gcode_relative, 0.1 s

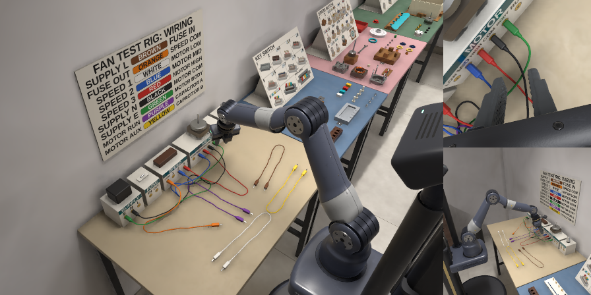R 655 -131 930, 31 -19 -93, -53 -85 0, 28. Base. Camera -7 726 1906, 45 -58 -68, -79 -61 0

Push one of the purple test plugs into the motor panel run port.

G91 G1 X-23.0 Y8.4 Z0.2 A0.4 B0.2 C-10.5 S27.8
